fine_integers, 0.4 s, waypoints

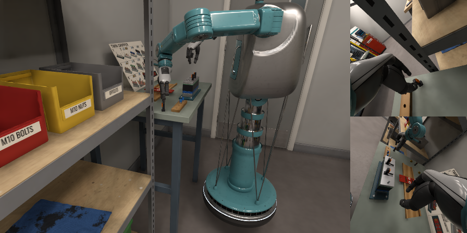R 366 -165 1021, 0 1 -100, 66 75 0, 15, tips 15 26 124, 15 68 125, 6 43 74. L 467 281 914, 1 0 -100, 31 -95 0, 15, tips 15 -26 125, 15 -68 125, 6 -43 74. Base. Camera 294 1220 1210, 11 -92 -37, -99 -13 3
36611,-16549,102050,-11024,-29385,-79,1450,1538,2622,12431,1490,6799,12534,620,4346,7373,46679,28080,91399,-31022,-4956,-120,1498,1538,-2575,12451,1524,-6808,12547,611,-4337,7417,0,0,0

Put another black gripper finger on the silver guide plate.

36613,-16546,102051,-11024,-29385,-79,1472,1558,2684,12433,1476,6761,12526,608,4362,7403,46605,27931,89224,-31016,-4942,-26,1504,1561,-2574,12451,1504,-6805,12544,616,-4290,7385,1,-1,0
